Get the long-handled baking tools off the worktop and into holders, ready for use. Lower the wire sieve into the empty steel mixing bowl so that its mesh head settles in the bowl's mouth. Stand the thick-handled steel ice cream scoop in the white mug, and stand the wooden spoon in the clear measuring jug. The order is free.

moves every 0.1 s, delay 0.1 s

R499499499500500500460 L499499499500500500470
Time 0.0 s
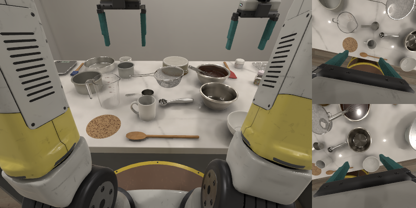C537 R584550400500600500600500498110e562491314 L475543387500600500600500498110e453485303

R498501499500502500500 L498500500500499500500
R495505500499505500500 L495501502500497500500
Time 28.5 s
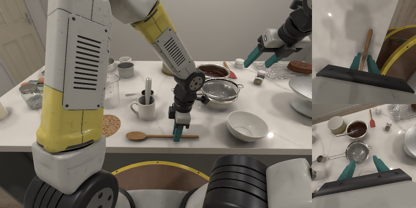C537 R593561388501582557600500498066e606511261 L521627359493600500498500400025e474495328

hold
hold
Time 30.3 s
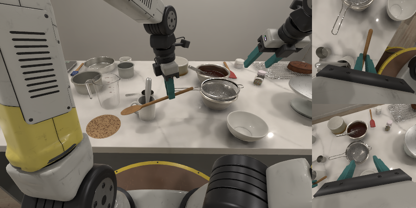C537 R593561388501582557600500499066e606511261 L515587380519598506527500404011e455486309

L477460528505487488500
L474460528506487488500
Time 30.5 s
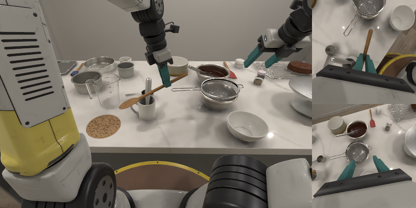C537 R593561388501582557600500499066e606511261 L511578386527596510537500407011e452486305

L471462529506487489500
L468464529507486489500
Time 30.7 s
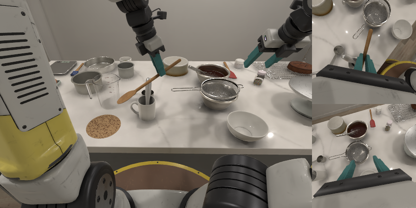C537 R593561388501582557600500499066e606511261 L505569393534592518546500411011e450485301

L466466529508485489500
L463467529509485489500
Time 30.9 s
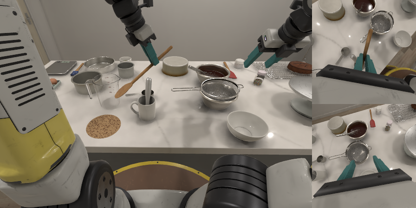C537 R593561388501582557600500499066e606511261 L498561399539588526555500417011e449485298

L461470528510485489500
L459473526511484489500
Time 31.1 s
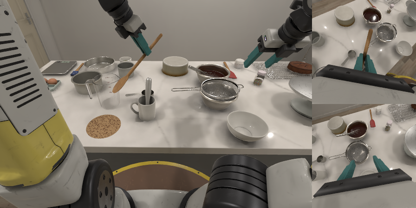C537 R593561388501582557600500499066e606511261 L490554406543583536564500424011e448484295

L457476525512483490500
L456478524513483491500
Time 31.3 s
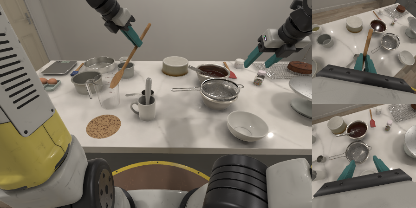C537 R593561388501582557600500499066e606511261 L482548412545575548573500432011e447484292

L456482522513483491500
L457484520514483491500
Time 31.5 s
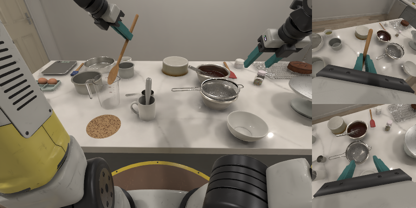C537 R593561388501582557600500499066e606511261 L472543418543567561581500442011e447484290

L458487517514483493500
L459490514515484494500
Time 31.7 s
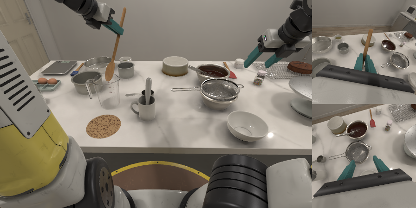C537 R593561388501582557600500499066e606511262 L463539423539557572588500453011e447484288

L463492510514484495500
L469493507513485496500
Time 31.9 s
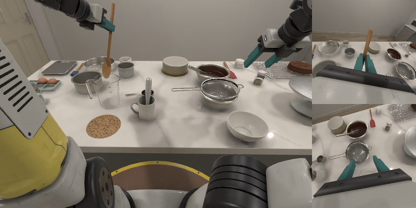C537 R593561388501582557600500498066e606511262 L454537427532547582593500464011e446484286

L479495504509490498500
L488498502506494499500
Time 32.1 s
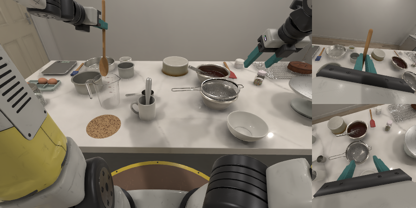C537 R593561388501582557600500498066e606511262 L446536429523538590597500475011e446484284

L494499500
L498499499501499500500
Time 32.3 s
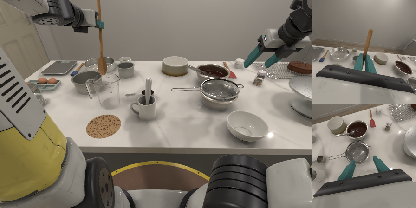C537 R593561388501582557600500498066e606511262 L444535429519533592598500480011e446484284

hold
hold
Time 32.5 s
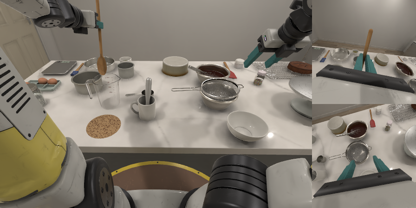C537 R593561388501582557600500498066e606511262 L443535429518533593598500481011e446484284

L500504499
L500512500499500500500
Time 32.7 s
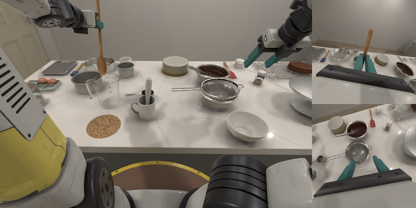C537 R593561388501582557600500498066e606511262 L443535429518533593598500481011e446484284

L500523501498500500500
L500533502497500500500
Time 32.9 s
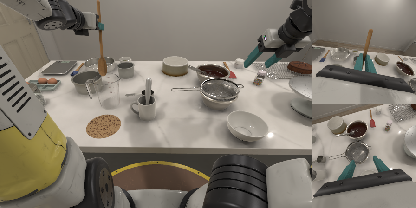C537 R593561388501582557600500498066e606511262 L443538430518533593598500481011e446484285

L499539503496500501500
L500543503495500501500
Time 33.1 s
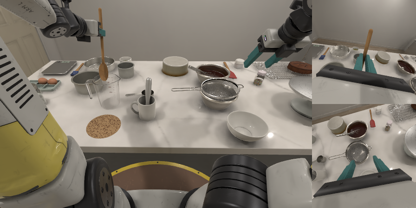C537 R593561388501582557600500498066e606511262 L443545430518535592598500481011e445484289

L501544503496500501500
L501543503496500501500
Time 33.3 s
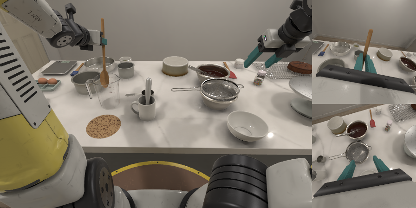C537 R593561388501582557600500498066e606511262 L443555431518539590598500481011e444485294

L501539502496500500500
L501533501496500500500
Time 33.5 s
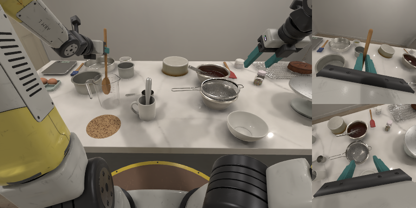C537 R593561388501582558600500498066e606511261 L444565432517542589598500481011e443486300

L500525500497500501500
L499518500498499501500
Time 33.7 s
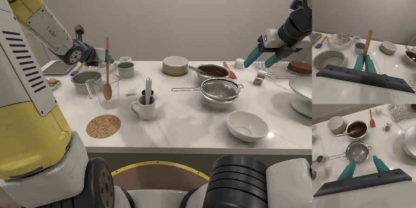C537 R593561388501582558600500498066e606511261 L444572433517544588598500481011e442487305

L499514500498499500500
L500510499
